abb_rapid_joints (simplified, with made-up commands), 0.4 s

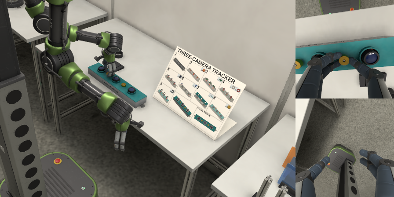R joints 84 -18 103 35 -106 63, 165 -437 102, 0 0 -100, -80 -60 0, 73, tips 0 -46 145, 12 44 147, -12 45 146. L joints -35 16 60 -35 -93 -63, 469 20 61, -1 -1 -100, 21 98 -2, 16, tips 0 17 145, 12 -16 146, -12 -16 146. Torso joints 816. Base. Camera -489 -1139 1123, 58 51 -63, 71 -70 8
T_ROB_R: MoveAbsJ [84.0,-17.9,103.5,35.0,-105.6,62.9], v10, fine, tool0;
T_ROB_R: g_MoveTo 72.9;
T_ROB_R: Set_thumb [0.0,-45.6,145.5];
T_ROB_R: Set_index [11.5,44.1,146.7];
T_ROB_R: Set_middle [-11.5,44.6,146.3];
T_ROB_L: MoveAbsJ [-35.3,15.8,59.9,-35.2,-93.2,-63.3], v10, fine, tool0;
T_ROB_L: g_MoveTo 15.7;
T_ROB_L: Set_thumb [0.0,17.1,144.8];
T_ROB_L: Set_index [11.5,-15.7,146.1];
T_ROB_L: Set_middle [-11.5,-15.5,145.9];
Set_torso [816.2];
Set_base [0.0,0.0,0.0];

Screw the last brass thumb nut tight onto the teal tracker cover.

T_ROB_R: MoveAbsJ [84.1,-17.8,103.4,35.1,-105.6,62.9], v10, fine, tool0;
T_ROB_R: g_MoveTo 72.7;
T_ROB_R: Set_thumb [0.0,-45.2,145.5];
T_ROB_R: Set_index [11.5,44.4,146.7];
T_ROB_R: Set_middle [-11.5,45.2,146.1];
T_ROB_L: MoveAbsJ [-34.6,3.6,75.9,-36.2,-57.6,-115.1], v200, fine, tool0;
T_ROB_L: g_MoveTo 0.6;
T_ROB_L: Set_thumb [0.0,-0.3,137.0];
T_ROB_L: Set_index [11.5,-2.8,141.1];
T_ROB_L: Set_middle [-11.5,-4.6,142.0];
